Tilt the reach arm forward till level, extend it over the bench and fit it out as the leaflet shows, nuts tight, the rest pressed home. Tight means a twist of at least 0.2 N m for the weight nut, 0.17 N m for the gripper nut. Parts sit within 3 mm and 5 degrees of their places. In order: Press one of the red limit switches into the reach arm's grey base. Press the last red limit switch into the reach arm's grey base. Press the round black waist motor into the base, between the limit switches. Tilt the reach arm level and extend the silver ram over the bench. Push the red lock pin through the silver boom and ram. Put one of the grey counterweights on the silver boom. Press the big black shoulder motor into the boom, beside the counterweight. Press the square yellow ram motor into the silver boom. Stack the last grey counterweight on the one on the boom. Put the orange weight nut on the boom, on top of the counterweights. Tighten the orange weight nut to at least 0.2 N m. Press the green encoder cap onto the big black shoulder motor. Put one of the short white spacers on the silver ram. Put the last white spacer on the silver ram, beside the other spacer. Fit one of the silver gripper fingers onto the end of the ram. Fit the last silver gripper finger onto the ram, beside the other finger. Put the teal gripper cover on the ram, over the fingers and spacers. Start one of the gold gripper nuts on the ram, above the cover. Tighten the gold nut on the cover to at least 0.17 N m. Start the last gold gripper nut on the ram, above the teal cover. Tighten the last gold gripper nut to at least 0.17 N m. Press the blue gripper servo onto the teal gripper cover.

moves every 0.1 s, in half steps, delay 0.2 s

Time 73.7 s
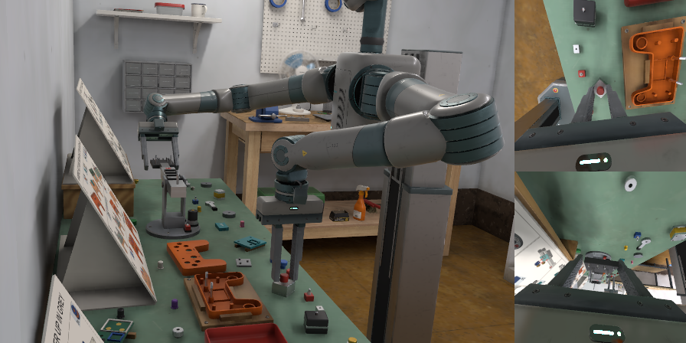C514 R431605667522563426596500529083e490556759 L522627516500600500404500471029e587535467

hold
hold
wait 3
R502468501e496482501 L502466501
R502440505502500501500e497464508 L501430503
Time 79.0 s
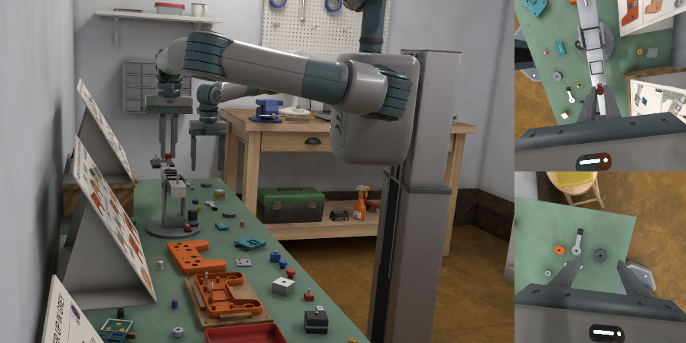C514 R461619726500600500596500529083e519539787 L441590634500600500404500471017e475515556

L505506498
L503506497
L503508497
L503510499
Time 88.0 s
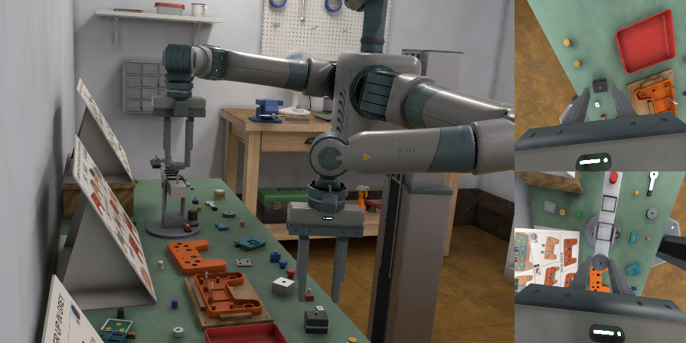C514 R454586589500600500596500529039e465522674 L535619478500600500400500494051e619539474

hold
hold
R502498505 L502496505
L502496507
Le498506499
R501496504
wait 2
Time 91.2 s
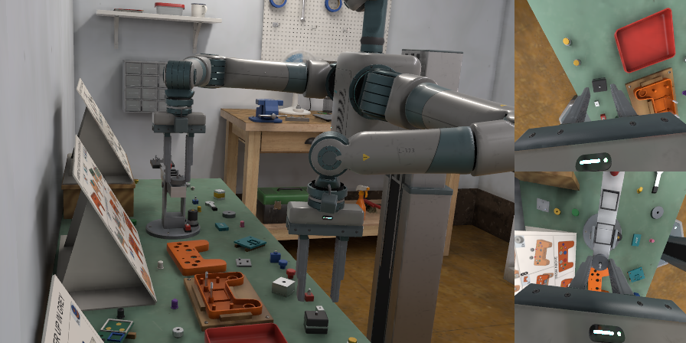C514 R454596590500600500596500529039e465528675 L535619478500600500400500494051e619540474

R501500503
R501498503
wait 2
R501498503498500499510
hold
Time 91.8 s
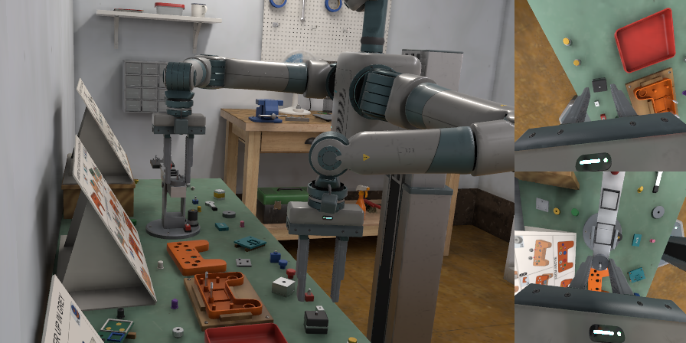C514 R454597590500600500596500529039e465529675 L535619478500600500400500494051e619540474

hold
hold
hold
hold
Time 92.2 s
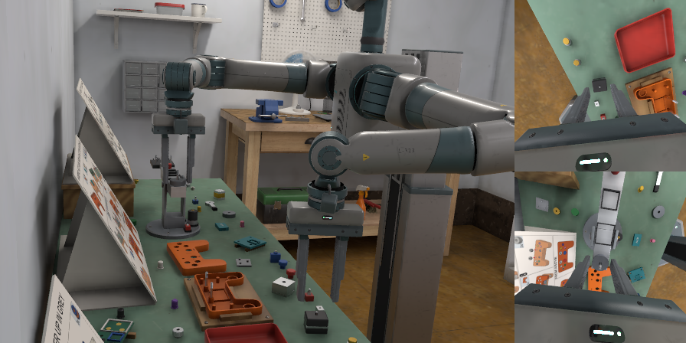C514 R454597590501600500596499529049e465529676 L535619478500600500400500494051e619540474

L503514503
L503530503
L503546503
L503554503
L503548503e487504495
L503538503
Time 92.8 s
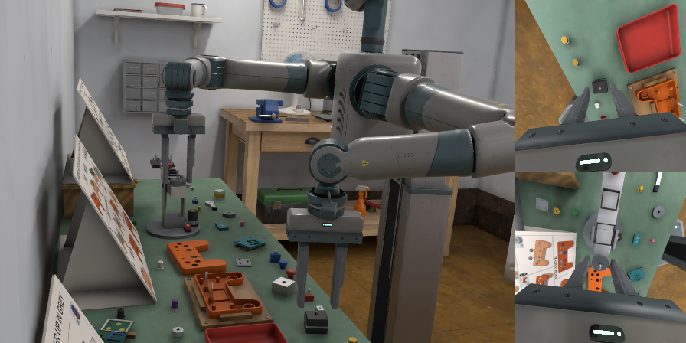C514 R454597590501600500596499529049e465529676 L535623479500600500400500494051e619539474

L501522503
hold
hold
hold
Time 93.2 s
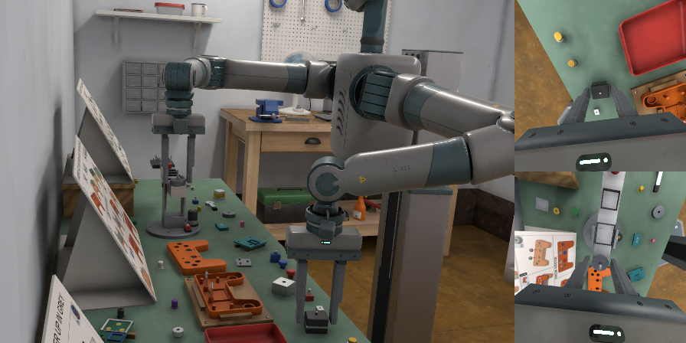C514 R454597590501600500596499529049e465529676 L535631479500600500400500494051e617540473

hold
L502496501500502500460
L502496501500502500460
L501498503500500500460
hold
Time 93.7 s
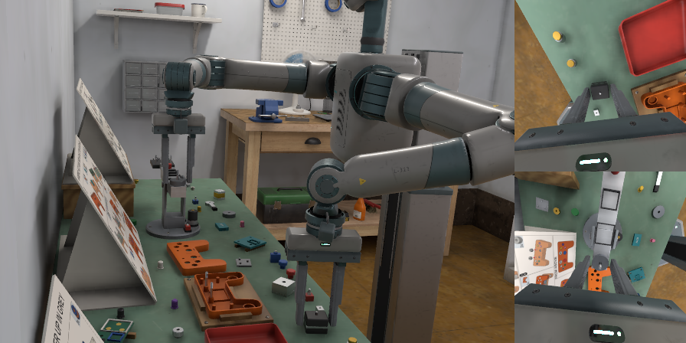C514 R454597590501600500596499529049e465529676 L535631479500600500400500494039e617540473

hold
hold
hold
hold
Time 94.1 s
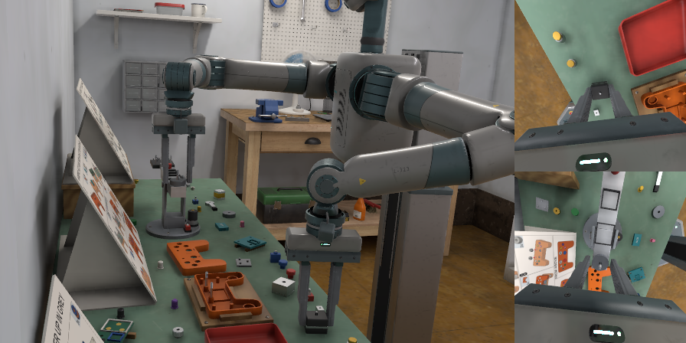C514 R454597590501600500596499529049e465529676 L535631479500600500400500494039e617540473

R503466503e501474490 L502464501500504500500
R504436508 L502430501500510500500
R511416537500498500500 L501386503500518500500e519500506
R519422574500494500500 L503360503500524500500e517504506
R526446615500490500500 L502342505500528500500e506500502
R531470639500486500500 L500336506500530500500e489498496
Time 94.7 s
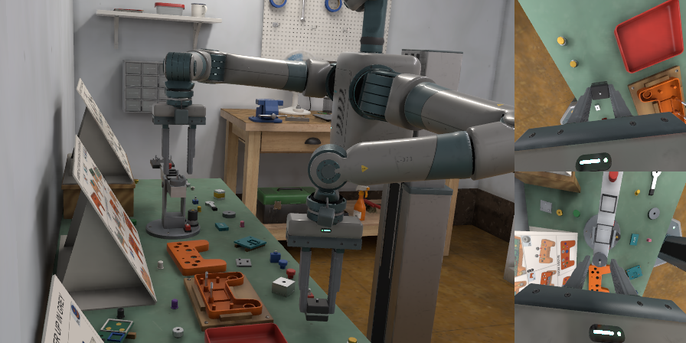C514 R455589592501600500596499529049e465524677 L535622478500600500400500499039e619539474

R535488651500486500500 L492340518498530499500
R538496656502486501500 L480350535499530497500e446470478
R539498659503486499500 L458380566501530498500
R539500659503486499500 L437414597501532498500
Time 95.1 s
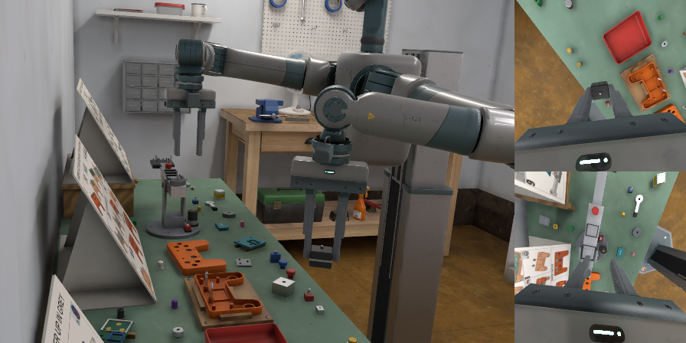C514 R459582612500600499594501535049e464520698 L535595480499600500401499516039e620539474

R537500658501486498500 L421452621501532498500
R537500658501486498500 L415476632500532500500
R539500659501486498500 L413492637502530501500
R539500659503486499500e570504647 L413496637502530501500
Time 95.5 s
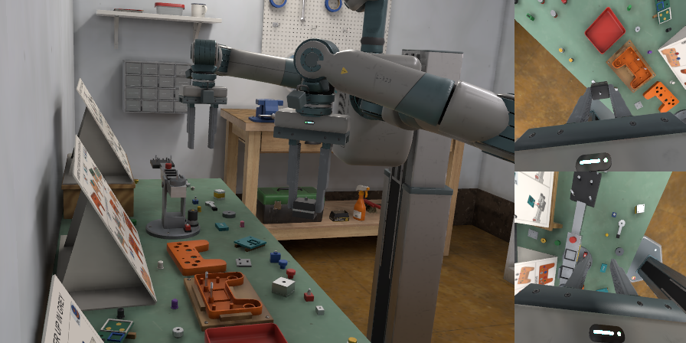C514 R465582638499600499590501543049e468521724 L526579493500600499406500533039e604534469

R539504659503486499500 L413498637502530501500
R538514655503486499500 L413498637502530501500e322468513
R534546641501486498500 L411498637502530501500
R530580618501486498500 L411496637500530500500
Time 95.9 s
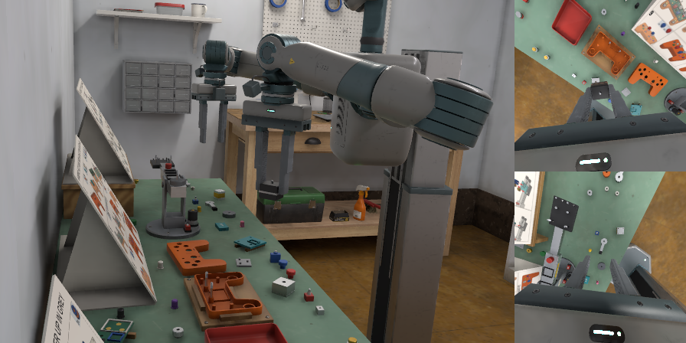C514 R471582665499600499587501550049e480522749 L510578515500600500413500549039e577529466

R521614581501486498500 L411496637500530500500
R512634544503486499500 L411498637501532503500
R506634519502486501500 L411498637501532503500e334478579
R504618506502488501500 L412498635501530503500e343478590
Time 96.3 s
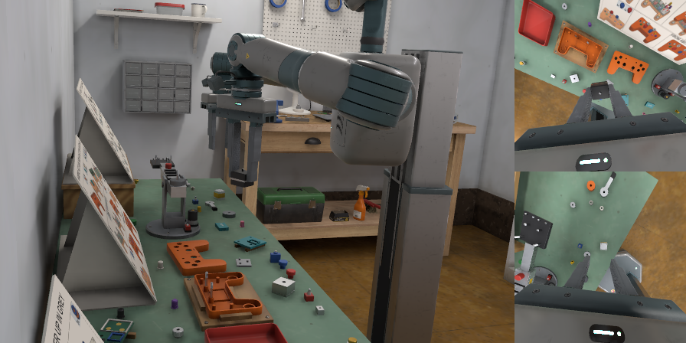C514 R475593685500600499582501557049e494530768 L495578538501600499423501564039e546524472

R504590501 L412496635502530501500e349482601
R504562501500496500500 L414496635502530501500e359488608
R502536501 L414498635502530501500e370494614
R502516501499498502500 L414498635501530503500e381494620
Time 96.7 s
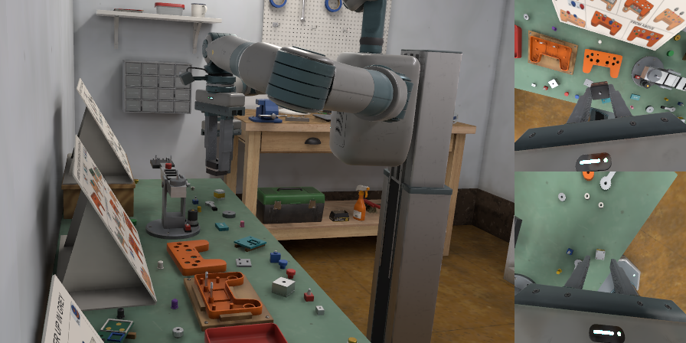C514 R476614687500600500578499563049e496542769 L480578561501600499436501577039e518520486

L412498635501530503500e392494624
L412500633501530503500
L418514624501530503500
L427528610501528503500
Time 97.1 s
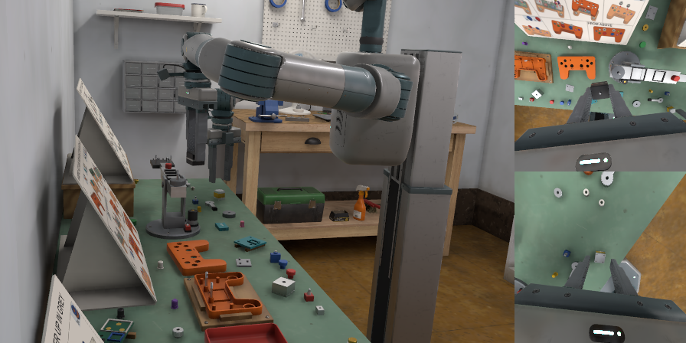C514 R476619688500600500577500564049e496544769 L465578584501600500451501587039e497519506

L445548581501524503500
L463558553501518503500
L481556525501512503500
L493544508
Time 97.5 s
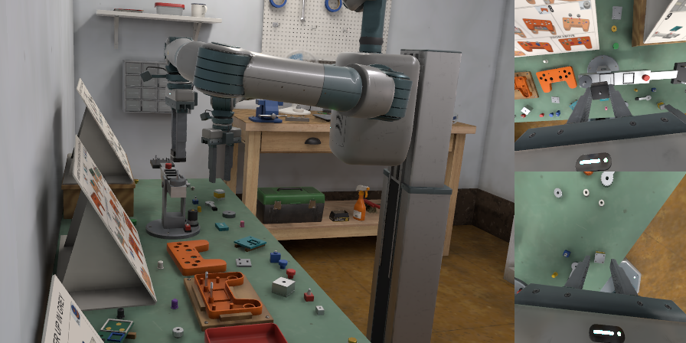C514 R476619688500600500577500564049e496544770 L452583603501600499466501594039e484521525

L498526499
L501512496
hold
hold
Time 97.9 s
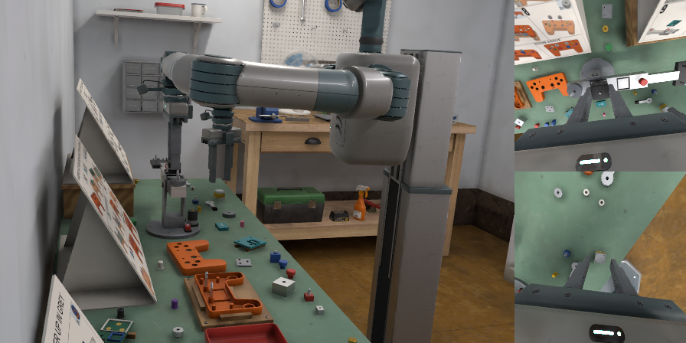C514 R476619688500600500577500564049e496544770 L449591607500600500470500596039e482526529

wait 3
R501498496 L503498497
R502498494 L502498494
hold
hold
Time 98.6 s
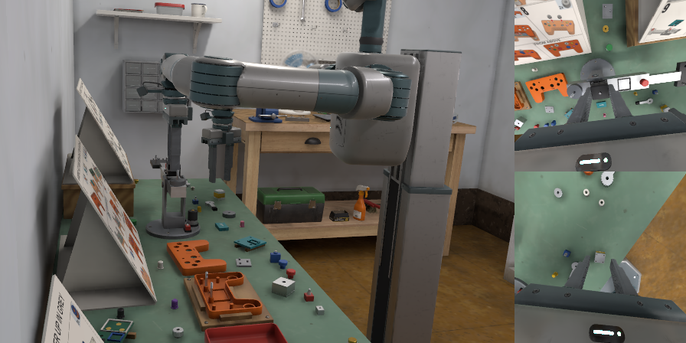C514 R476619688500600500577500564049e496544770 L449592606500600500470500596039e482527528

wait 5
L506500500
L511502499e499498502
L509506499
L507506498
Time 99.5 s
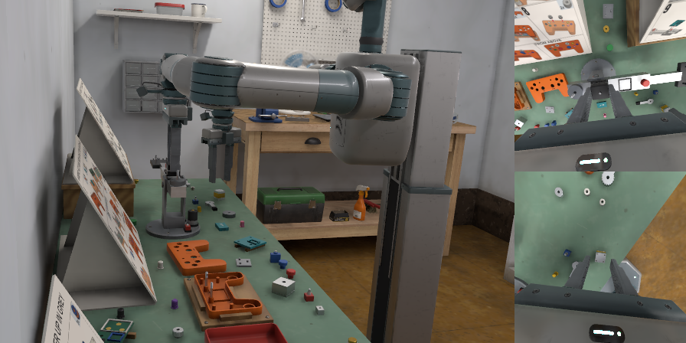C514 R476619687500600500577500564049e496544769 L449592606500600500470500596039e483527528

L503506499
L503506499
L503506499
L504508499
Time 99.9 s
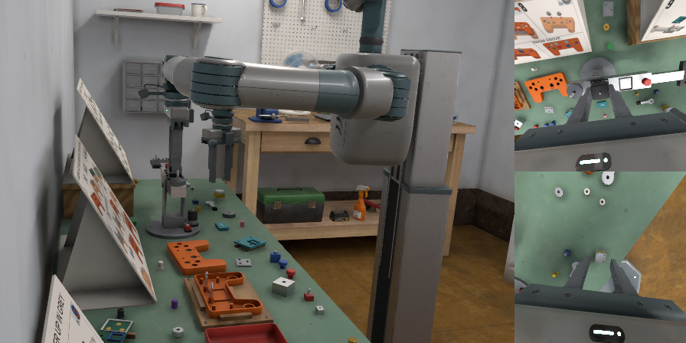C514 R476619687500600500577500564049e496544769 L450593606500600500470500596039e483527527

hold
L504502499501500498500
hold
hold
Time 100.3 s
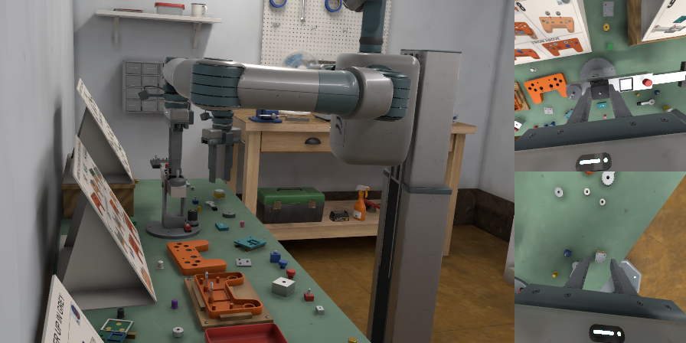C514 R476619687500600500577500564049e496544769 L450594606500600500471500596039e483528528

hold
L504512499
L504522499
L504524499
hold
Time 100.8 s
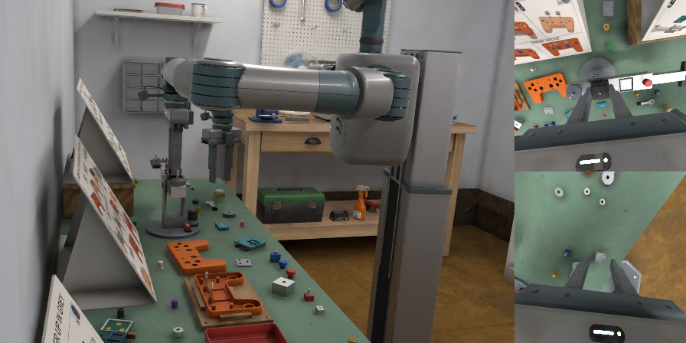C514 R476619687500600500577500564049e496544769 L450594606500600500471500596039e483528528

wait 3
L504508499
L504496499
L504492499
hold
